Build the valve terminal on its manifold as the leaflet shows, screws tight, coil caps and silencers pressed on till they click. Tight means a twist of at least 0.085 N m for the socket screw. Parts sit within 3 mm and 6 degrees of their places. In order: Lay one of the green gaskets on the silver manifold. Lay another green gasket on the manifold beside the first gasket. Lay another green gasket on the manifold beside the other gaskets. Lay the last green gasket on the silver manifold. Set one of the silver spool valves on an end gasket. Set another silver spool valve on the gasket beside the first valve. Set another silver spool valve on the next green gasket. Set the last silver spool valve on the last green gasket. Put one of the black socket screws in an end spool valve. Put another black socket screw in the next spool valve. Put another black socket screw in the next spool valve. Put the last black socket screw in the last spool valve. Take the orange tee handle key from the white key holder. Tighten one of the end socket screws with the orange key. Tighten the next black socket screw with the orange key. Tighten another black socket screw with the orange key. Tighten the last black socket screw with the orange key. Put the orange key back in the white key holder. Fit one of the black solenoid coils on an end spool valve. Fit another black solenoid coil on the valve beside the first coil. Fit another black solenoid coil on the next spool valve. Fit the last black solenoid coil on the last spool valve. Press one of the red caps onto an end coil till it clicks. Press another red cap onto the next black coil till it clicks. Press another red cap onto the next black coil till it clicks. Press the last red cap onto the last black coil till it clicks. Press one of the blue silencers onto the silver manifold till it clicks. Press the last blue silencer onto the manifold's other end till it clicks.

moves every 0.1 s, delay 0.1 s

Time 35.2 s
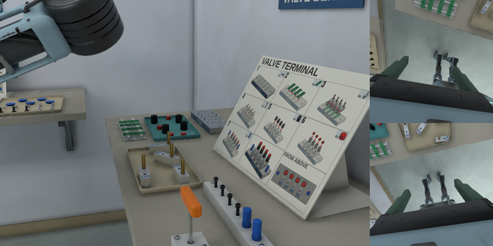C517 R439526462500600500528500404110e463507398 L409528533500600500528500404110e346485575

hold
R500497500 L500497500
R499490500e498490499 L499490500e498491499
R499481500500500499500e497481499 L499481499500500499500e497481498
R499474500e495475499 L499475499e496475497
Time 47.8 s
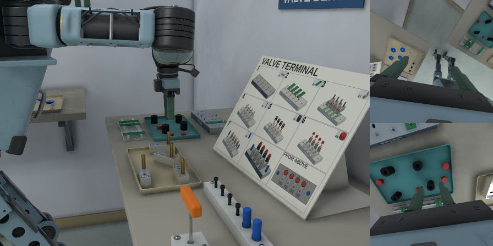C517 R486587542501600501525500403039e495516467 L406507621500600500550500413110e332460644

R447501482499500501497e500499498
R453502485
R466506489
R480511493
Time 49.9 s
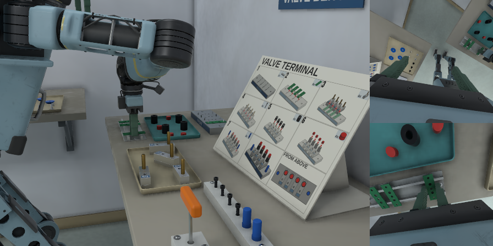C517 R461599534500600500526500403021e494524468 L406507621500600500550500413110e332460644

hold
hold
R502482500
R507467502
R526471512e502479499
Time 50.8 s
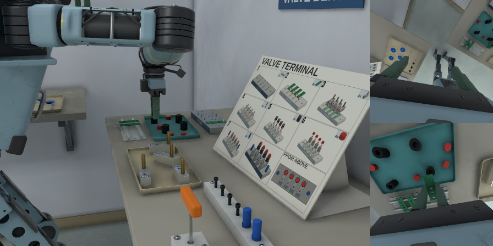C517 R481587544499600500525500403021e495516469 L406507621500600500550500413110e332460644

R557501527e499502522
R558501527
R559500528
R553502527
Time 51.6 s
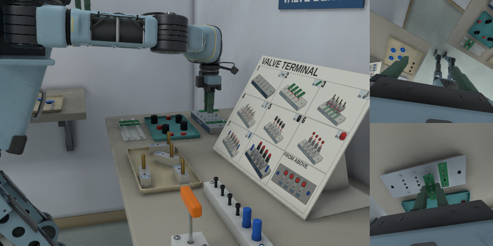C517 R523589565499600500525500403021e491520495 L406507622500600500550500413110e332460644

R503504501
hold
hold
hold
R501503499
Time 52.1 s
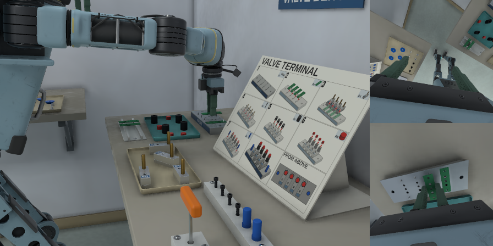C517 R525591566500600500525500403021e490521498 L406507621500600500550500413110e332460644

R501506499
R501507500
R500507501
R500507500
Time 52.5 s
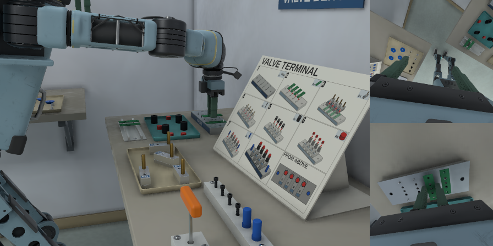C517 R525593565500600500525500403021e490522498 L406507621500600500550500413110e332460644

R500506500
R500503500
R500502500
hold
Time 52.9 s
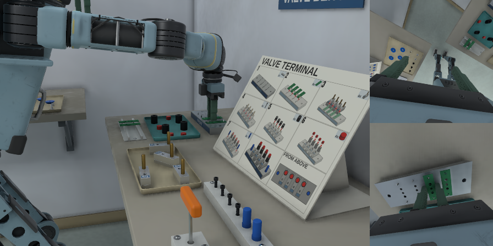C517 R525595565500600500525500403021e490524499 L406507621500600500550500413110e332460644

R500500500
R500499500500500500515
R500499500500500500511
hold
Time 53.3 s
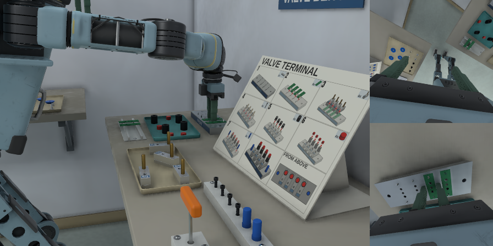C517 R525595565500600500525500403032e490524499 L406507621500600500550500413110e332460644

hold
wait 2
R488488500
R474477501
R459480501
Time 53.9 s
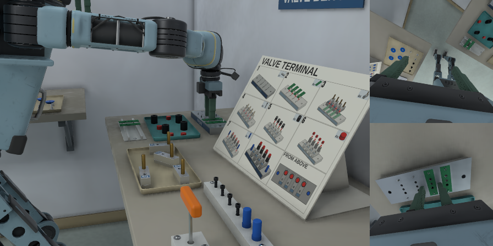C517 R522592565500600500525500403032e491523497 L406507621500600500550500413110e332460644

R446491500
R439497501
R439498502500500500503e502493497
R438499503
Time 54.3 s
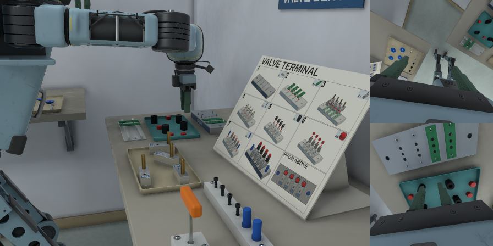C517 R499588566501600500525500403032e493518491 L406507621500600500550500413110e332460644

R437499503500500501497
R438499504
R439500503
R443501502
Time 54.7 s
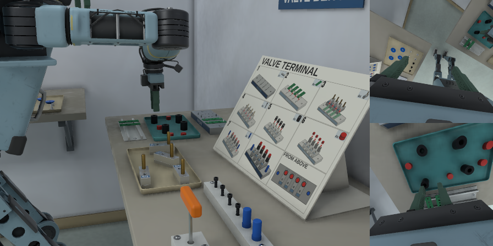C517 R472588568501600500525500403031e492517494 L406507621500600500550500413110e332460644

R450502501
R463506501
R478510501
R490508501
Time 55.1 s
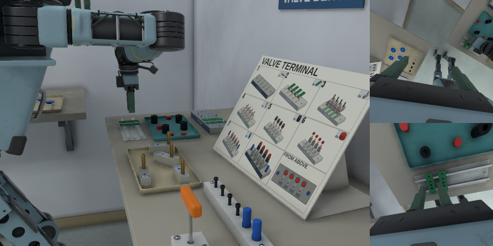C517 R454589568501600500525500403031e490519501 L406507621500600500550500413110e333460644

hold
hold
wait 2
R500507500
R500515499
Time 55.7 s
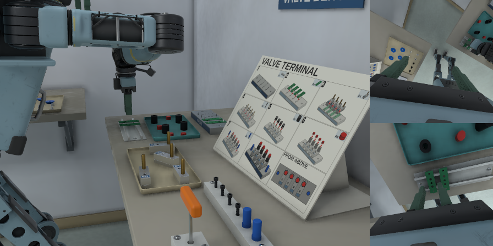C517 R452591569500600500525500403031e489520503 L406507621500600500550500413110e332460644

R499518499
R499516500
R500510500e499502502
R500505500
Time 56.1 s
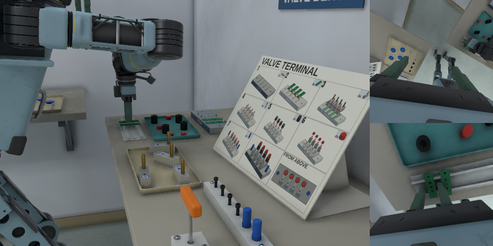C517 R452598568500600500525500403031e489524503 L406507621500600500550500413110e333460644

hold
R500501500
R500500500500500500482
hold
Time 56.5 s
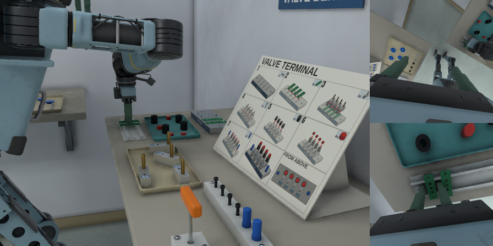C517 R452599568500600500525500403031e488524503 L406507621500600500550500413110e332461644

R500500500
hold
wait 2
R502483500
R508468501
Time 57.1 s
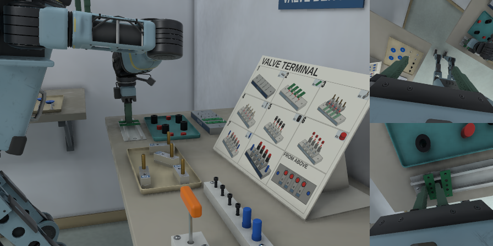C517 R452598568500600500525500403021e488524503 L406507621500600500550500413110e332461644

R529471503
R550485503
R561494505
R563498506
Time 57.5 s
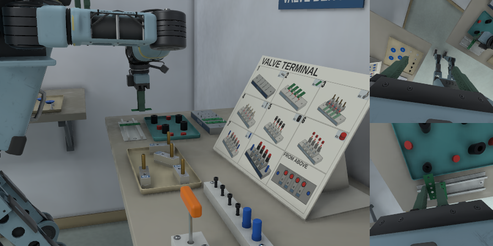C517 R467588569500600500525500403021e491518499 L406507621500600500550500413110e332460644

R563500506
R564501505
R565501504
R566501505
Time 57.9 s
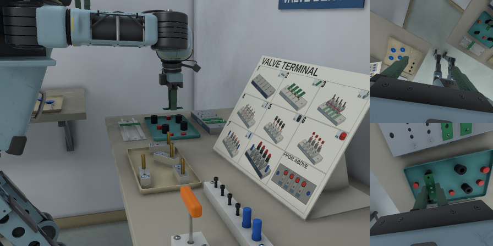C517 R494588572499600500525500403021e492518496 L406507621500600500550500413110e332461644

R560501506
R552501507
R538505506
R524511504
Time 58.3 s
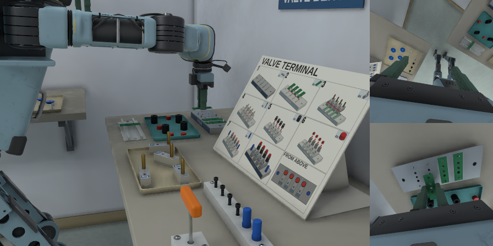C517 R519588574499600500525500403021e489520502 L406507621500600500550500413110e333460644

R511510502
hold
hold
R500500500
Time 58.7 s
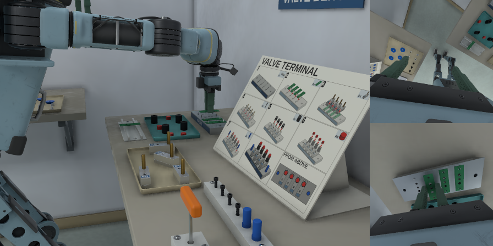C517 R523591574500600500525500403021e487523507 L406507621500600500550500413110e333460644

hold
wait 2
R499503501
R499506501
R500507501
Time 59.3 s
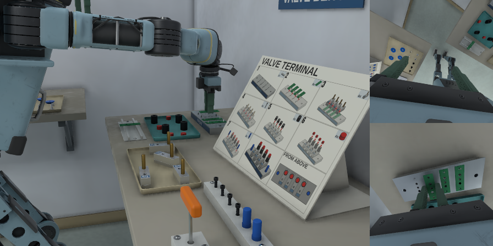C517 R523592574500600500525500403021e487523507 L406507621500600500550500413110e333460644

R500506500
R499507500
R499508499
hold
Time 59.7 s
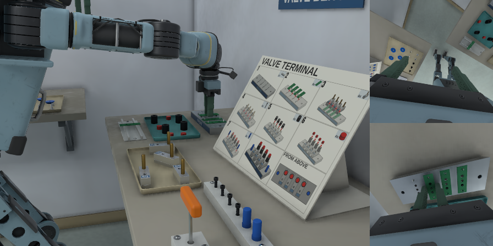C517 R523595574500600500525500403021e486524508 L406507621500600500550500413110e333461644

R500502500
hold
hold
R500500500500500500515
R500500500500500500511
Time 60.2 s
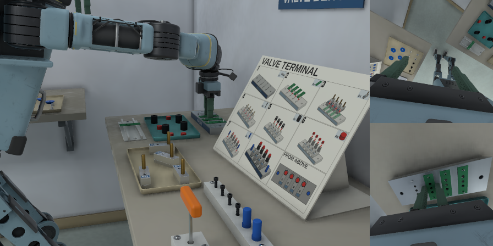C517 R523596574500600500525500403021e486525508 L406507621500600500550500413110e332460644

hold
hold
hold
hold
R490489498
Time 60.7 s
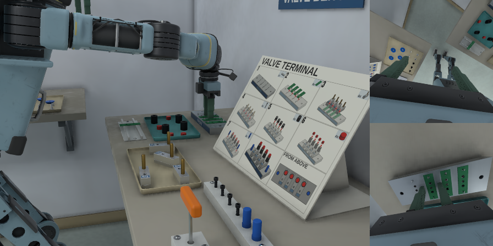C517 R523596574500600500525500403032e486525508 L406507621500600500550500413110e333461644

R478479496
R465481492500500500504e512482474
R453491489
R446496488
